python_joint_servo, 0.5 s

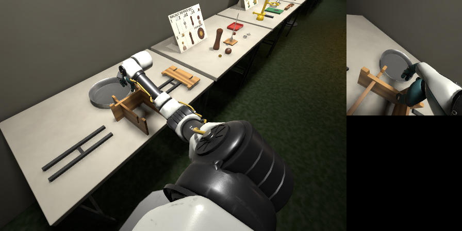R joints 33 31 77 31 -69 -2, 596 -455 172, 10 2 -99, 99 -8 10, 44, tips 15 17 125, 24 76 125, 6 76 125, -10 40 66, -21 39 60. Torso joints 455. Base. Head -55 50. Camera 36 -68 702, 37 -52 -77, -82 -57 0
arm.servo_j([0.571, 0.539, 1.347, 0.537, -1.200, -0.033])
arm.gripper.move(0.044)
arm.move_thumb(0.015, 0.017, 0.125)
arm.move_index(0.024, 0.076, 0.125)
arm.move_middle(0.006, 0.076, 0.125)
arm.move_ring(-0.010, 0.040, 0.066)
arm.move_little(-0.021, 0.039, 0.060)
torso.move(0.455)
base.move(0.000, 0.000, 0.000)
head.move(-0.961, 0.874)

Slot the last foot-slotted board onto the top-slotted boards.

arm.servo_j([0.577, 0.546, 1.360, 0.542, -1.219, -0.027])
arm.move_index(0.024, 0.077, 0.125)
